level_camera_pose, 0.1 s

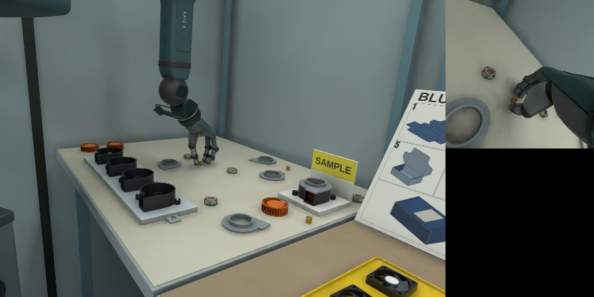R -49 269 915, 0 100 0, 73 0 68, 22, tips 15 28 124, 24 65 126, 6 65 126. Base. Camera 286, 1 24 97, 100 -5 0
R488567479500600500573500568022t500500500i500500500m500500500 B500500500

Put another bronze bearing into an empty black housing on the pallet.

R488567479501600500574500568014t500505500i500494500m500494500
